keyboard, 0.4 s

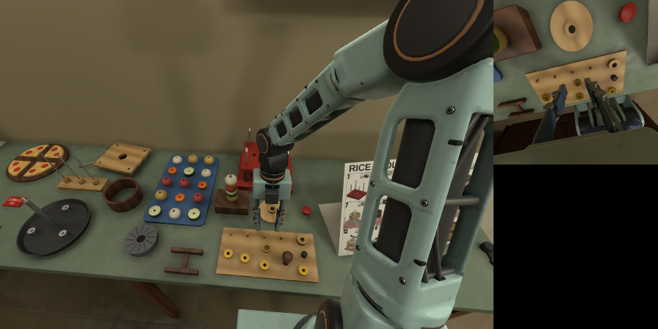R 63 604 337, -1 98 -20, 100 0 -4, 44. Base. Head 4 46. Camera 706, 0 72 69, 100 0 0

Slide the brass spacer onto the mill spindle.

> a1 f34 s33 k5
